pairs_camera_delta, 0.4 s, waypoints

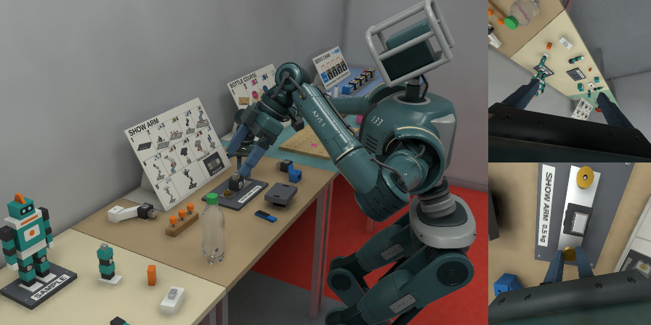R 1 38 1845, -2 91 41, -99 -6 9, 23. L -14 -8 1108, -55 80 22, 24 40 -88, 110. Base. Camera 861, 0 -91 -42

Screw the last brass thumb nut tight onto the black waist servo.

R: position x=+0 y=+3 z=+1 rotation rx=-0.4 ry=+1.3 rz=+0.6 grip=-23 | L: position x=+0 y=+0 z=+0 | base forward=+0 left=+0 turn_left=+0.0
